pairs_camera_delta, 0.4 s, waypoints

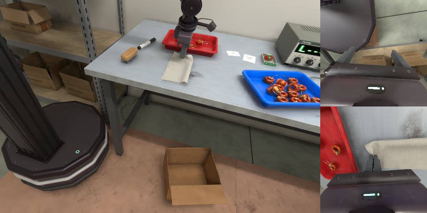R 100 -225 740, -1 57 82, -27 78 -56, 2. L -749 -159 925, -4 66 75, -87 -40 30, 110. Camera 1073, 7 -72 -69

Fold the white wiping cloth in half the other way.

R: position x=-3 y=-1 z=-20 rotation rx=+14.8 ry=+3.3 rz=-1.8 grip=-2 | L: position x=+0 y=+0 z=+0
